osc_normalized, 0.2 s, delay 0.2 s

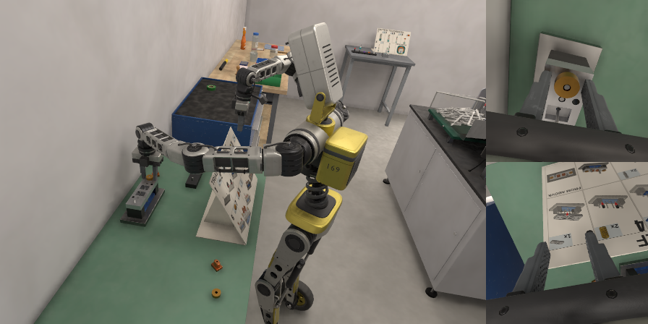R 365 4 302, 0 0 -100, -42 91 0, 44. L 596 314 100, 0 0 -100, -90 -43 0, 38. Base. Camera -248 1038 910, 41 -73 -55, -83 -54 9

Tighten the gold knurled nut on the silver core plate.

[0.000, 0.000, 0.000, 0.000, 0.000, 0.000, 0.20, 0.000, -0.002, 0.003, 0.000, 0.000, 0.032, 1.00, 0.000, 0.000, 0.000]
